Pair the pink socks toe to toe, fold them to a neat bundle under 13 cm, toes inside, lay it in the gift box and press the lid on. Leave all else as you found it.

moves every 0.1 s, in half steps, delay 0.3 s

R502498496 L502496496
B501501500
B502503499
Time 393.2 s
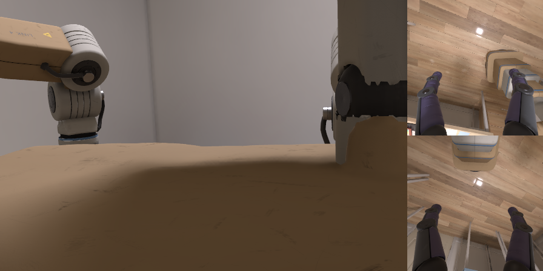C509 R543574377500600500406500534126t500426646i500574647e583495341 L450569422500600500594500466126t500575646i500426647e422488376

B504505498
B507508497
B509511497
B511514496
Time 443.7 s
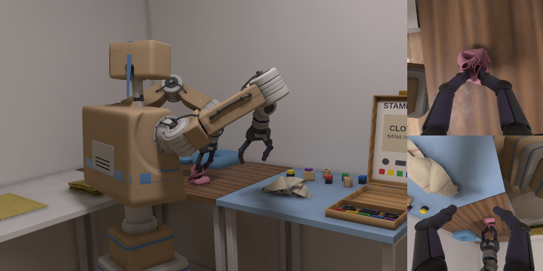C509 R540590660486590540406500467070t500457646i500543647e544519576 L491613726471590531573500568001t500508648i500490648e465524717

L509498489495500494500t500499498i500504497
L510498485495500494500t500513499i500490499e499494492
L509494487495500494500t500519499i500480499e497488490
L503478494496500496500t500521499i500479499
L496462502496500496500
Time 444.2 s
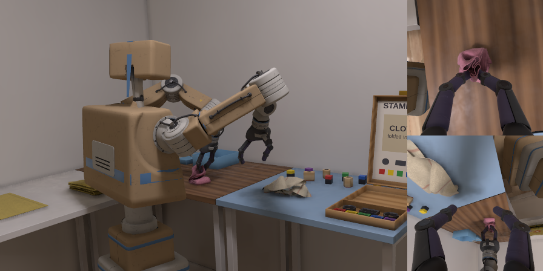C509 R541590660486590540406500467070t500457646i500543647e544519576 L493613725472591530573500568001t500508648i500490648e465524717

L482452518498496496500i500494500e475460511
L467450532498490498500e464454520
L464458534498488498500
L469470530498490498500
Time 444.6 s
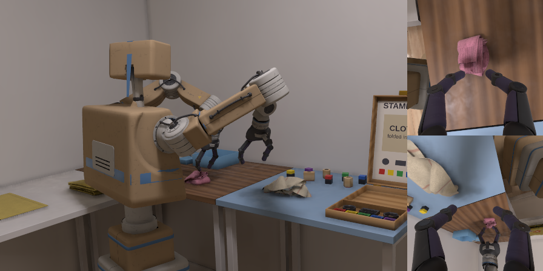C509 R541590660486590540406500467070t500457646i500543647e544519576 L494609723475593527573500568042t500530646i500471646e463520717

L482484518
hold
hold
hold
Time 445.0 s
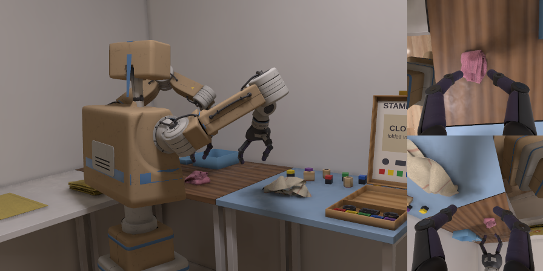C509 R540590660486590540406500467070t500457646i500543647e544519576 L488601730475594524568499573046t500532646i500469647e456511722

hold
L494516501
L492534501502500502500
L490552501502500504500
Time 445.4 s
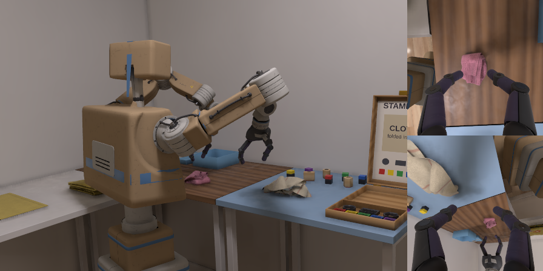C509 R541590660486590540406500467070t500457646i500543647e544519576 L488600731475594524568500574046t500532646i500469647e455511723

L488562501502500504500
L490552501502500502500
L494540501
L496532500
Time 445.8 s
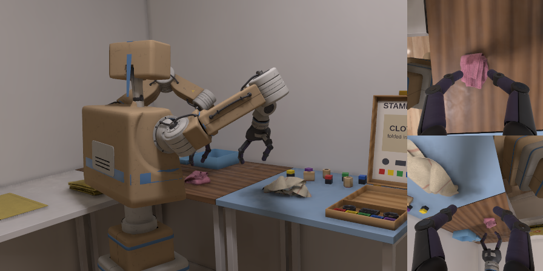C509 R540590660486590540406500467070t500457646i500543647e544519576 L487607731473593525568500574046t500532646i500469647e458515724

L496528500
L496526500
L496526500
L496526500
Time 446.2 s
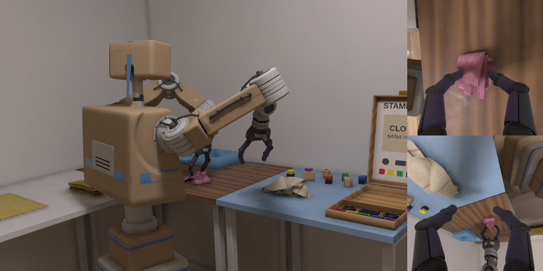C509 R540590660486590540406500467070t500457646i500543647e544519576 L486617731472593525568500574046t500532646i500469647e461522726

L496522500
L498514500
hold
L498504500
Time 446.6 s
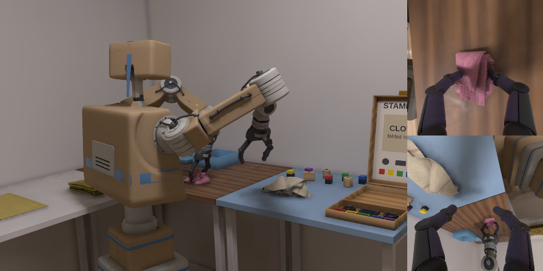C509 R541590660486590540406500467070t500457646i500543647e544519576 L486624731472593525568500574046t500532646i500469647e462526727

hold
Lt500495500i500504500
hold
L498502500t500495500
Lt500495500i500504501
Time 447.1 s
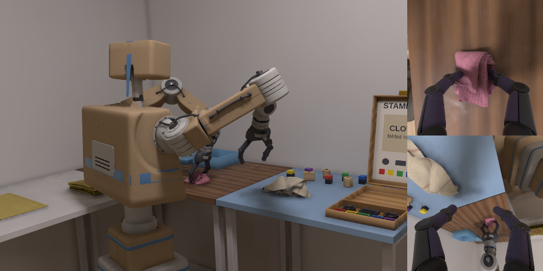C509 R540590660486590540406500467070t500457646i500543647e544519577 L485625731472593525568500574046t500532646i500469646e463527727

Lt500495500
L498500500t500495500i500504501
Lt500495500i500499500
Lt500495500
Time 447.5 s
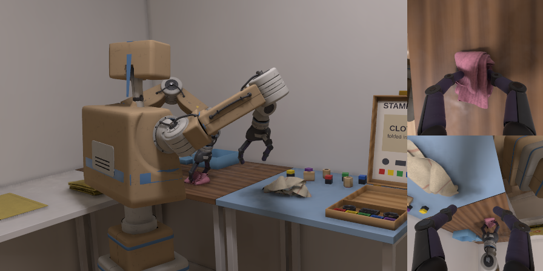C509 R540590660486590540406500467070t500457646i500543647e544519577 L485625731472593525568501574038t500526646i500471646e463527727

Lt500495500
Lt500495500i500499501
Lt500495500i500499501
L498502500t500495500
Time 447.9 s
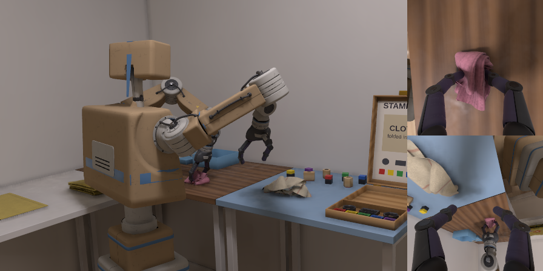C509 R541590660486590540406500467070t500457646i500543647e544519577 L486625731472593525568500574032t500520646i500471646e463527727

Lt500495500
Lt500495500
Lt500494500
Lt500494500
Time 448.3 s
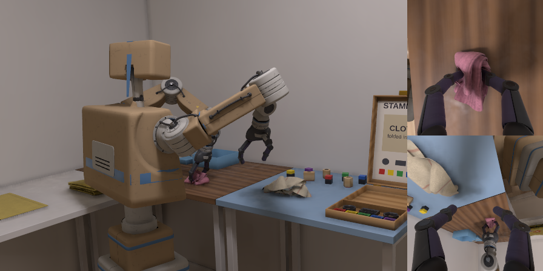C509 R540590660486590540406500467070t500457646i500543647e544519576 L486625731472593525568500574028t500515646i500470646e463527727

Lt500494500
Lt500494499
Lt500493499
Lt500496498i500505500
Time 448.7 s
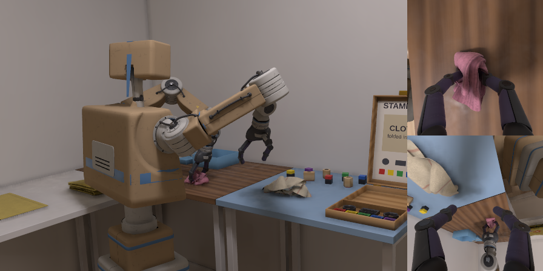C509 R540590660486590540406500467070t500457646i500543647e544519577 L486625731472593525568500574023t500509647i500469646e463527727

L496500500t500493496i500512498
Lt500490494i500518496
Lt500490495i500517496
hold
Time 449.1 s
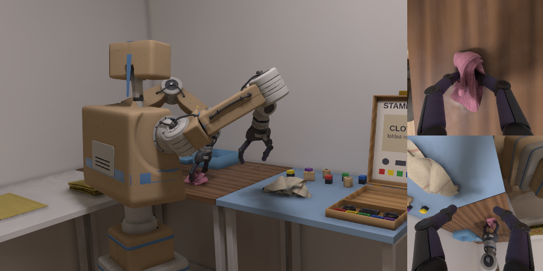C509 R540590660486590540406500467070t500457646i500543647e544519577 L486625731472593525568500574018t500504646i500469646e463527727

L498500500
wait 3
L498482500
L498462500
L496442500
L496430500
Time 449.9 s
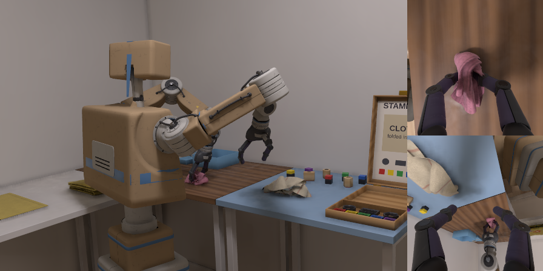C509 R540590660486590540406500467070t500457646i500543647e544519576 L486625731472593525568500574013t500502645i500472646e463527727

L499426506
L500430516500502500500
L502438532502516502500
L506446550504532502500
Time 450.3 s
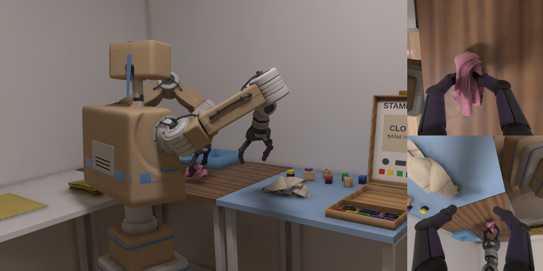C509 R540590660486590540406500467070t500457646i500543647e544519576 L486614731473593526568500574012t500502645i500473646e460520726

L510464571504546500500
L514478591504556500500
L516484603504562502500
L516486603506562499500e471502550
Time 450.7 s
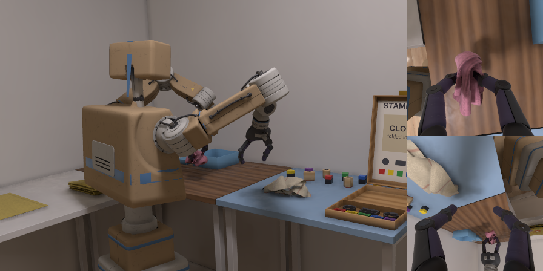C509 R541590660486590540406500467070t500457646i500543647e544519576 L487601738476592530576499565012t500502645i500473646e455512724

L518488605506562499500t500491496e466514568
L518488607506564499500i500515497e461524577
L517488609506564499500e453530578
L516488607506562497500i500515496e450534574
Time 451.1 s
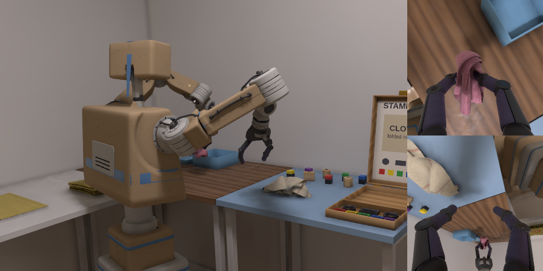C509 R541590660486590540406500467070t500457646i500543647e544519576 L492597759490591539596499527012t500502645i500473646e449509732

L517488609506564497500t500490495i500515496e452540570
L518488607508564499500e457546561
L516488603508560499500e467548550
L515488595506554497500e482548538
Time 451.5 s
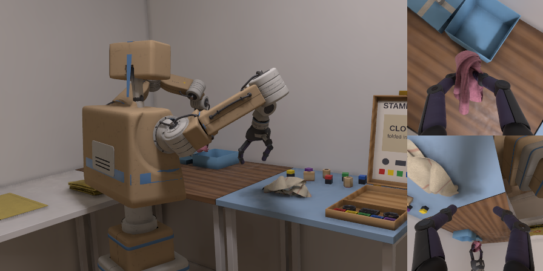C509 R540590660486590540406500467070t500457646i500543647e544519576 L497595782509590542598499481011t500502645i500474646e439514748

L510490573504542498500e497540523
L506494550504528498500e505528511
L503496524504514498500
hold
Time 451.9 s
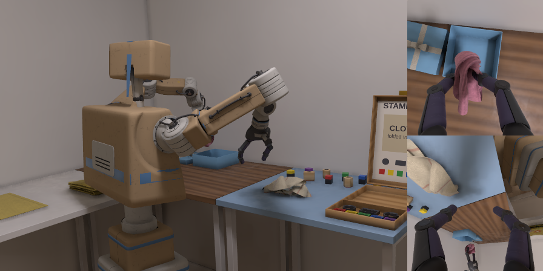C509 R540590660486591540406500467070t500457646i500543647e544519576 L501593803527589537581500441011t500501645i500474646e432523758

hold
hold
L500496498500502500500
hold
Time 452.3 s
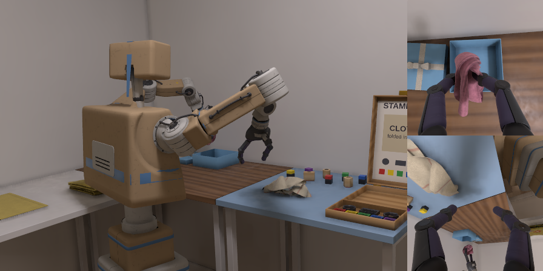C509 R540590660486591540406500467070t500457646i500543647e544519576 L503593810532588535573500431011t500501645i500474646e431526760

L498498496
hold
hold
hold
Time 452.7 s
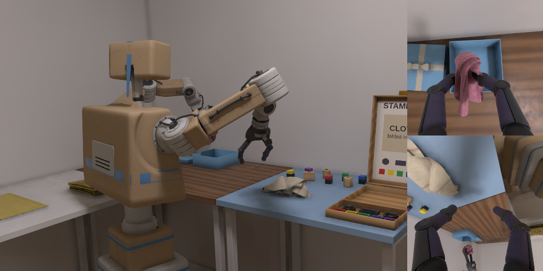C509 R540590660486591540406500467070t500457646i500543647e544519576 L503592810533588534572500431011t500501645i500474646e431526760

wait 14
L500516500
L504538504
R498498498 L507560509
L509572511
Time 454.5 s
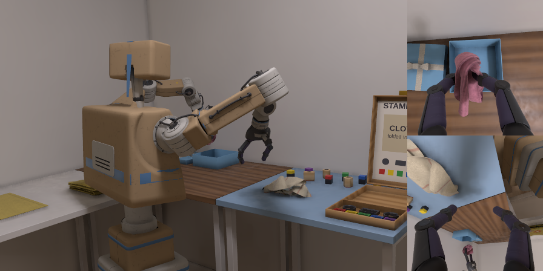C509 R540590660486591540406500467070t500457646i500543647e544519576 L503593810533588534572500431011t500501645i500474646e431526760

L507568509500500500500
L505554507
L505544506
L505542506
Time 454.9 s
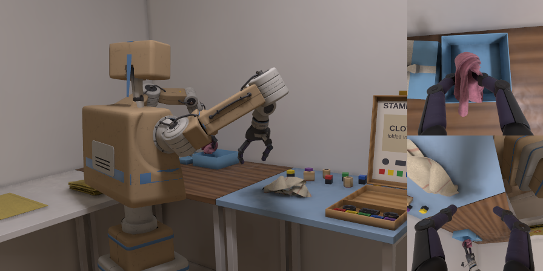C509 R540590660486591540406500467070t500457646i500543647e544519576 L505607812532588534572500431011t500501645i500474646e434533761

L505536506
L502530504
L500518500
hold
